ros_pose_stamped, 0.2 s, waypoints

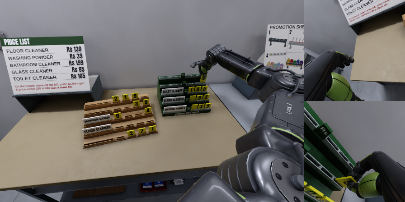R 462 -722 189, -11 -33 -94, 88 -46 6, 0, tips 15 39 125, 24 54 126, 7 54 126, -10 42 56, -22 42 51. L 450 275 335, 0 0 -100, -100 0 0, 96, tips 15 12 123, 21 -106 124, 4 -106 125, -13 -107 122, -28 -104 102. Base. Head -36 40. Camera 91 -51 568, 62 -45 -64, -59 -81 0
right_pose: {position: {x: 0.4616, y: -0.7222, z: 0.1887}, orientation: {x: 0.845, y: 0.505, z: -0.131, w: 0.115}}
right_gripper: {position: 0.0004}
right_thumb: {thumb_x: 0.0151, thumb_y: 0.0390, thumb_z: 0.1246}
right_index: {index_x: 0.0239, index_y: 0.0545, index_z: 0.1257}
right_middle: {middle_x: 0.0069, middle_y: 0.0544, middle_z: 0.1257}
right_ring: {ring_x: -0.0099, ring_y: 0.0421, ring_z: 0.0559}
right_little: {little_x: -0.0217, little_y: 0.0417, little_z: 0.0507}
left_pose: {position: {x: 0.4499, y: 0.2745, z: 0.3355}, orientation: {x: 0.707, y: -0.707, z: -0.001, w: 0.001}}
left_gripper: {position: 0.0960}
left_thumb: {thumb_x: 0.0151, thumb_y: 0.0120, thumb_z: 0.1231}
left_index: {index_x: 0.0211, index_y: -0.1057, index_z: 0.1242}
left_middle: {middle_x: 0.0040, middle_y: -0.1062, middle_z: 0.1253}
left_ring: {ring_x: -0.0125, ring_y: -0.1069, ring_z: 0.1215}
left_little: {little_x: -0.0281, little_y: -0.1044, little_z: 0.1022}
base: {forward: 0.0000, left: 0.0000, turn_left: 0.000}
head: {pan: -0.625, tilt: 0.698}

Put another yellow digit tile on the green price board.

right_pose: {position: {x: 0.4619, y: -0.7226, z: 0.1830}, orientation: {x: 0.846, y: 0.505, z: -0.131, w: 0.115}}
right_gripper: {position: 0.0000}
right_thumb: {thumb_x: 0.0160, thumb_y: 0.0509, thumb_z: 0.1208}
right_index: {index_x: 0.0228, index_y: 0.0493, index_z: 0.1238}
right_middle: {middle_x: 0.0061, middle_y: 0.0482, middle_z: 0.1237}
right_ring: {ring_x: -0.0104, ring_y: 0.0417, ring_z: 0.0565}
right_little: {little_x: -0.0210, little_y: 0.0409, little_z: 0.0514}
left_pose: {position: {x: 0.4500, y: 0.2745, z: 0.3354}, orientation: {x: 0.707, y: -0.707, z: 0.000, w: 0.001}}
base: {forward: -0.0001, left: 0.0000, turn_left: 0.000}
